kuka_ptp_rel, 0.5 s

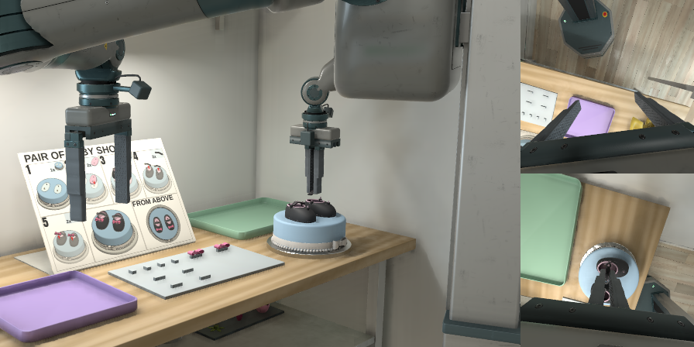R joints 8 89 -49 97 81 -50 -60, 349 -665 150, -1 -3 -100, -95 31 0, 10. L joints 73 36 -91 117 -107 87 -99, 503 137 266, 0 0 -100, 0 100 0, 128. Torso joints 945. Base. Camera -131 1167 549, 32 -93 -19, -94 -33 2

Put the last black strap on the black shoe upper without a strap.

R: PTP_REL {A1 -0.04, A2 -0.40, A3 -0.06, A4 -0.44, A5 -0.10, A6 -0.16, A7 -0.21}
R: GRIP(7.0)
L: PTP_REL {A1 0.00, A2 0.01, A3 0.00, A4 0.06, A5 -0.02, A6 0.01, A7 0.05}
